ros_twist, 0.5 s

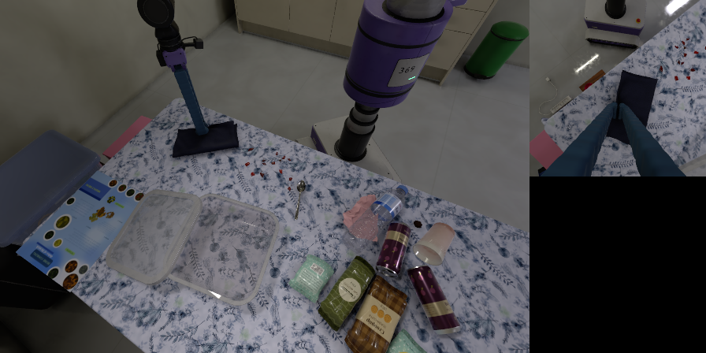R 75 -804 32, 7 -1 -100, 100 -1 7, 1. Camera 794 -712 720, -52 10 -85, 27 96 -5

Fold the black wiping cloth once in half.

twist: {linear: {x: -0.030, y: 0.000, z: 0.016}, angular: {x: 0.00, y: 0.00, z: 0.00}}
gripper: {position: 0.038}
